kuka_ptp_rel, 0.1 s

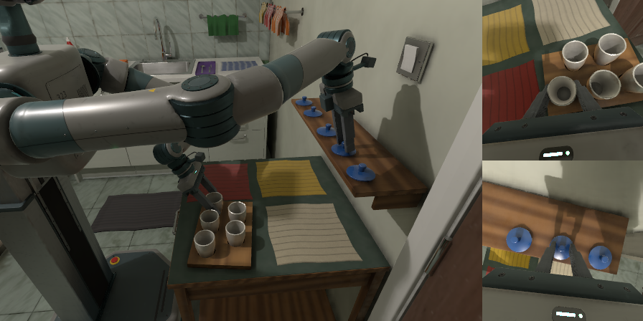R joints 96 13 -84 52 -100 85 -146, 853 -108 1079, 30 3 -95, 9 -100 0, 35. L joints 64 16 -101 127 26 -98 100, 486 -20 802, 54 -10 -84, -18 -98 0, 60. Torso joints 706. Base. Camera 525 -715 1437, 6 84 -54, 100 -8 -2

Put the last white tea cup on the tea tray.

L: PTP_REL {A1 -0.10, A2 0.05, A3 -0.07, A4 -0.01, A5 -0.14, A6 0.04, A7 0.00}
L: GRIP(56.2)
